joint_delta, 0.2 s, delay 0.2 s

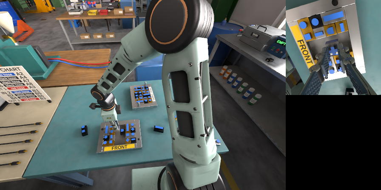R joints -8 28 38 122 -27 40 -28, 336 257 112, -1 -1 -100, 100 4 -1, 19. Torso joints 415. Base. Camera 1 129 703, 69 -6 -72, -8 -100 0

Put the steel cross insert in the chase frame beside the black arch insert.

R485516486502484479516490 B500500500
